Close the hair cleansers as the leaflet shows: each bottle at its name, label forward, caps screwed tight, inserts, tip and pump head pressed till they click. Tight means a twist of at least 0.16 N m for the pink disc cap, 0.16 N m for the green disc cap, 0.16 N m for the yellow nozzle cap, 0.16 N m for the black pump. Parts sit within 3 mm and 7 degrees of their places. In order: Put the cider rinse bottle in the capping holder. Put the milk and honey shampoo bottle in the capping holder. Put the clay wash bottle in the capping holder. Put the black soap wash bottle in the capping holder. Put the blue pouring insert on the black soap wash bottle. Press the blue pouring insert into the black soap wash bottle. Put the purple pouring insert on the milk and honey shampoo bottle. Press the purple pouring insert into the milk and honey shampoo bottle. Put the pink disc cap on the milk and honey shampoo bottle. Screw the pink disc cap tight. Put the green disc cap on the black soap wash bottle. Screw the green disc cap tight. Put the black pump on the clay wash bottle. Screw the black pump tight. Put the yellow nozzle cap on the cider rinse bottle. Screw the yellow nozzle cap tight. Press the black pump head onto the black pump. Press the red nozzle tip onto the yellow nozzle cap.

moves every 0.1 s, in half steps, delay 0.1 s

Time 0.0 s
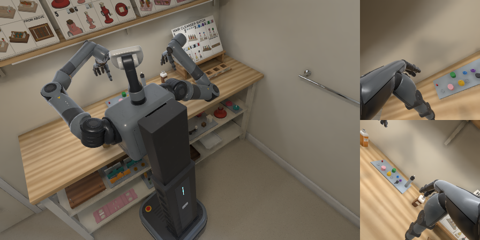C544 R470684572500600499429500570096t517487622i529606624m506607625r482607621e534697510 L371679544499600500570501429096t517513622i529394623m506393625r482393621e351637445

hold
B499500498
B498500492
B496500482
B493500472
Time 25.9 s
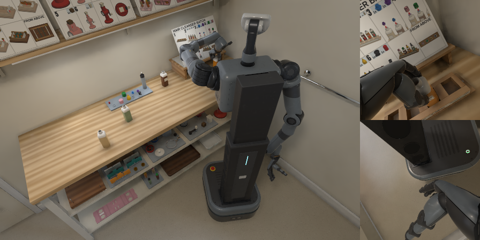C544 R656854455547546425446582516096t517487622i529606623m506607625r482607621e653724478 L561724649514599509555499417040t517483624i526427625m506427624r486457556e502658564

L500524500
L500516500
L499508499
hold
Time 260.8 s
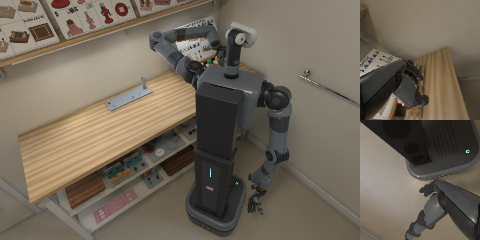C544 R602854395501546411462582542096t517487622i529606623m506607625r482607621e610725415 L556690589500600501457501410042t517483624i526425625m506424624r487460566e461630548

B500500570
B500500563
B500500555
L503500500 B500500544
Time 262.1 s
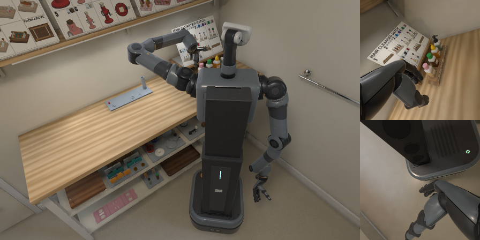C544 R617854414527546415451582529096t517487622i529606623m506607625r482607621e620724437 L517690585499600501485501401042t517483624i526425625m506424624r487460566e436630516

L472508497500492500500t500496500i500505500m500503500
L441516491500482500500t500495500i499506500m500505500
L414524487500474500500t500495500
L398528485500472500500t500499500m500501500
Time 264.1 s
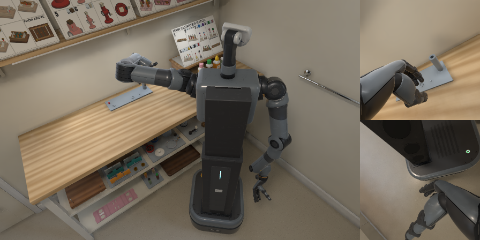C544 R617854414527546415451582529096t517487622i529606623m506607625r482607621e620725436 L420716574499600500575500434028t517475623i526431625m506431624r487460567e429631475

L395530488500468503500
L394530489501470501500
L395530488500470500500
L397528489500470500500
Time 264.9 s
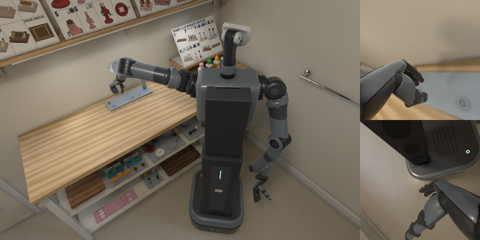C544 R617854414527546415451582529096t517487622i529606623m506607625r482607621e620725436 L371730568499600499597500478028t517475623i526431625m506431624r487460567e427635491

L398532488501470501500e506540575
L411534489500474503500
L443536497501484504500
L475542497
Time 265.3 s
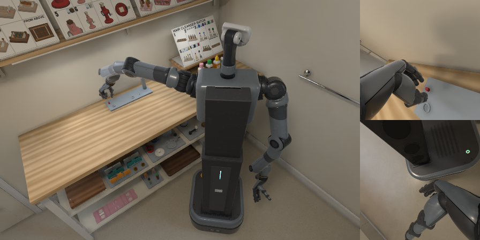C544 R617854414527546415451582529096t517487622i529606623m506607625r482607621e620725436 L350737566499600499600501498028t517475623i526431625m506431624r487460567e428644506

L493526499
hold
L503500500500500500500
hold
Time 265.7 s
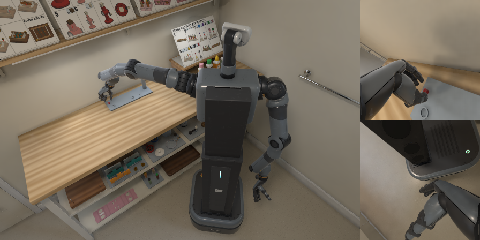C544 R617854414527546415451582529096t517487622i529606623m506607625r482607621e620725436 L349742565499600499600501499028t517475623i526431625m506431624r487460567e429650510

L500504500
L500518500
L501532499
L501532499
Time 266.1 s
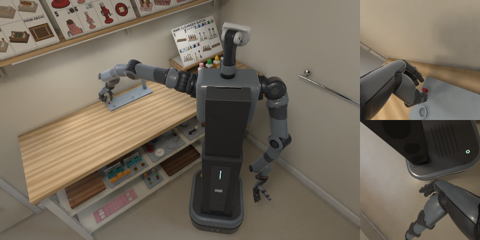C544 R617854414527546415451582529096t517487622i529606623m506607625r482607621e620725436 L349744565499600499600501499028t517475623i526431625m506431624r487460567e429651511

L501524499
hold
hold
hold
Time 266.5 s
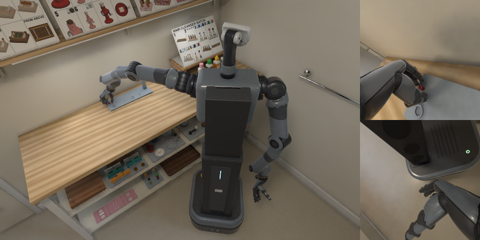C544 R617854414527546415451582529096t517487622i529606623m506607625r482607621e620725436 L349749565499600499600501499028t517475623i526431625m506431624r487460567e429654512

L500500500
Lt500498500i500504500m500502500
Lt500495500i499506500m500504500
hold
Lt500496500i499506499m500504500
Lt500496500i499506499m500504500
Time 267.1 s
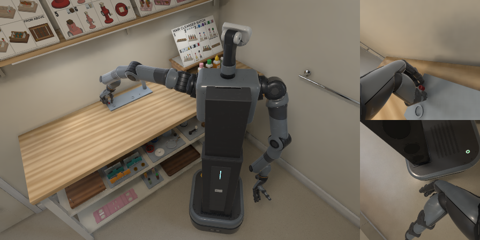C544 R617854414527546415451582529096t517487622i529606623m506607625r482607621e620725436 L349749565499600499600501499020t517472623i525436625m506434624r487460567e429654512

Li500505500m500504500
Lt500496500i500504500m500504500
Lt500496500i500504500m500504500
Lt500496500i500505500m500504500
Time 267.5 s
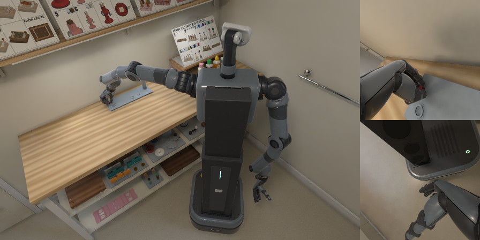C544 R617854414527546415451582529096t517487622i529606623m506607625r482607621e620725436 L349749565499600499600501499011t517468623i524442625m506439624r487460567e429654512

Lt500496500i500504500m500504500
L501496501t500501500i500504500m500505500
L501482501500504500500t500497499i500501499m500501499
L506466503500510500500t501492497i500502498m500502498r500500497
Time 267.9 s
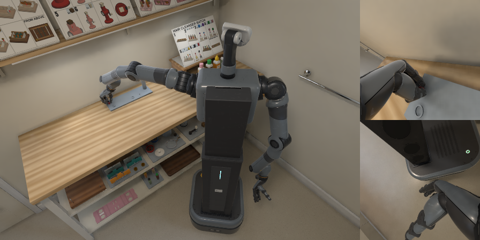C544 R617854414527546415451582529096t517487622i529606623m506607625r482607621e620725436 L349748565499600499600501499005t517466624i524446625m506443625r487460567e429654512

L535460513500516500500t501489496
L562464523500518500500t501491497i500502499r500500497
L549478519500512500500t500493498i500503499m500504498r500500497
L518492507i500504499m500505498r500500497
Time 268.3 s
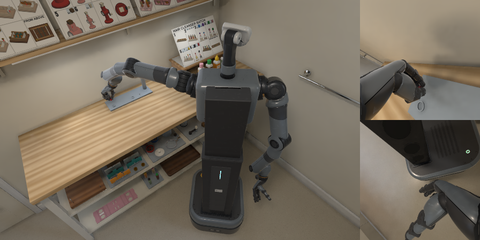C544 R617854414527546415451582529096t517487622i529606623m506607625r482607621e620725436 L356741568498600499599502489002t518462622i524446624m506441624r487460564e428645507

Lr500500497
hold
Lr500500497
hold
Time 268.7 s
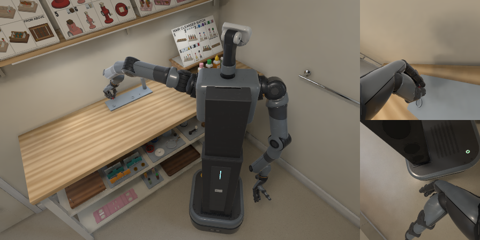C544 R617854414527546415451582529096t517487622i529606623m506607625r482607621e620725436 L358740569499600499599501487002t517463623i524447624m506442624r487460560e428643506

L503498500
L504500499i500502499r500499498
hold
hold
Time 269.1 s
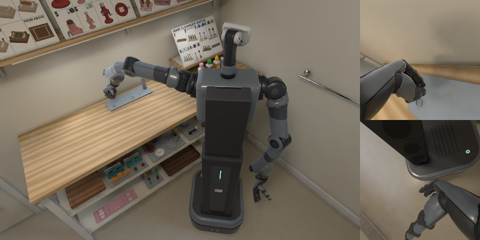C544 R617854414527546415451582529096t517487622i529606623m506607625r482607621e620725436 L359740569499600499599501487002t517463623i524447624m506442624r487459558e428643506

Lr500498499
hold
L521496510500504500500
L561488525500512500500
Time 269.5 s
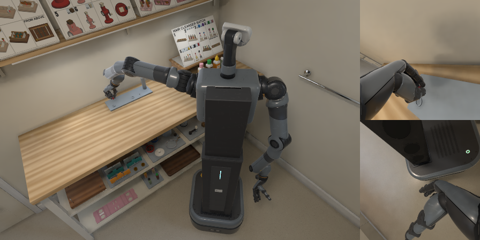C544 R617854414527546415451582529096t517487622i529606623m506607625r482607621e620725436 L359740569499600499599501487002t517463623i524447624m506442624r486457556e428643506

L589482536500518500500
L599478538500520500500
L600480539499522499500
L599482540499520499500
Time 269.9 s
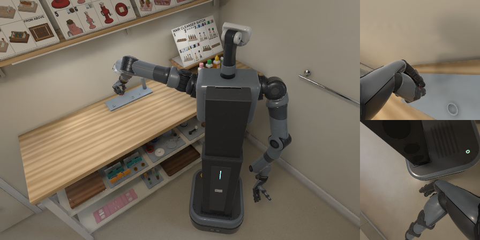C544 R617854414527546415451582529096t517487622i529606623m506607625r482607621e620725436 L378736576498600500597502474002t517463623i524447624m506442624r486457556e428639501

L599482540500520500500
L599482540500520500500
L597480539499520499500t499495499i500502500
L599482538499520499500t499497499i500501500m500504498r500500501
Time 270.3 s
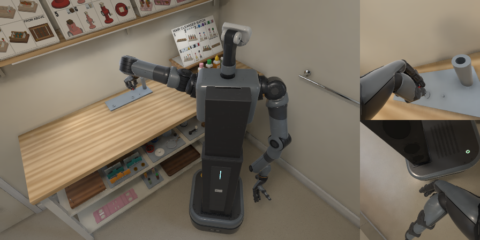C544 R617854414527546415451582529096t517487622i529606623m506607625r482607621e620725436 L399732585498600500591502460002t517463623i524447624m506442624r486457556e428637499

L600482539500520497500
L599480538501520499500r500501501
L600478539500520500500r500501501
L599478538500520500500e510492533
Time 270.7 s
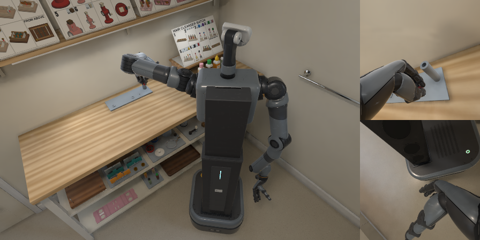C544 R617854414527546415451582529096t517487622i529606623m506607625r482607621e620725436 L421728593498600500584501446003t517464623i524447624m506442624r486458557e429636501

L599480538499520499500
L599480538499522499500
L597482539500520500500
L600480539500520500500
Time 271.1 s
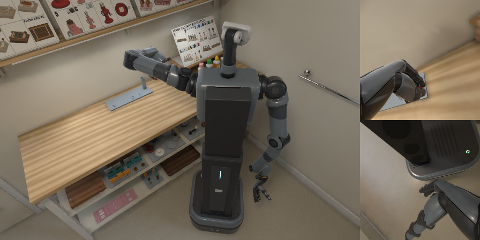C544 R617854414527546415451582529096t517487622i529606623m506607625r482607621e619724437 L442723601499600500575501434003t517464623i524447624m506442624r487458558e431635508

L599480540500520500500e525494548
L597482539500520500500
L599480540501520499500
L599480540500520500500
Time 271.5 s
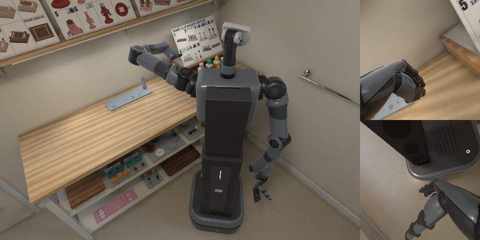C544 R617854414527546415451582529096t517487622i529606623m506607625r482607621e620725436 L461720609498600500566501425002t517464623i524447624m506442624r487458558e436634519

L599480540500520500500
L600480539501522499500
L599480538501522499500e545494548
L597480536500520500500
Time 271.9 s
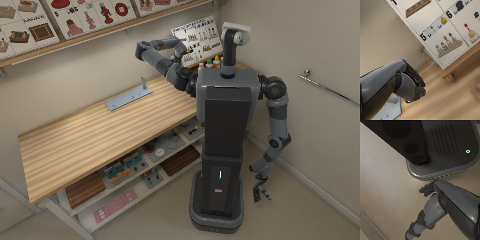C544 R617854414527546415451582529096t517487622i529606623m506607625r482607621e620724437 L485715618499600501552501414002t517464623i524447624m506442624r487458558e444634530

L599480538500520500500
L599480538500520500500t501496499m500503499
L596482538501520499500
L596480540501520499500
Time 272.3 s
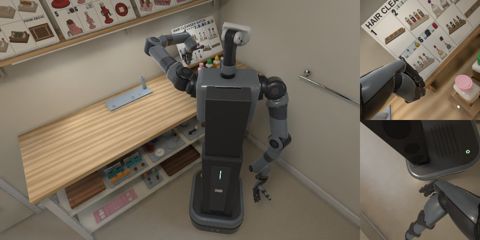C544 R617854414527546415451582529096t517487622i529606623m506607625r482607621e620725436 L506711626498600500538501408002t517463623i524447624m506442624r487458558e455634540

L597480539501520499500
L599480538500520500500t500495499m500504499
L600480536500520500500t500494498m500504498r500499499
L600480536501520499500i500502499
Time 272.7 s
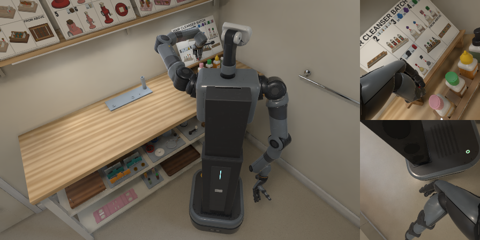C544 R617854414527546415451582529096t517487622i529606623m506607625r482607621e620725436 L527707635499600500524500403001t517463623i524447624m506443624r487458558e469636549

L599480538501520499500t500494498m500505498
L597480539503520500500
L597482539503520500500
L597484539501520499500
